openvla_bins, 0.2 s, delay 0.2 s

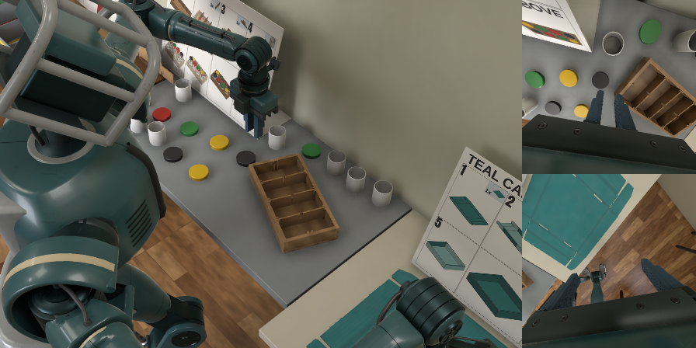R 195 301 901, -1 69 73, 8 73 -68, 110. L -16 -103 1486, 0 69 73, 67 54 -51, 20. Base. Camera 1124, 1 -69 -73

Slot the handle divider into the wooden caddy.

128 128 128 128 128 128 255 107 109 142 128 108 106 47 128 128 128
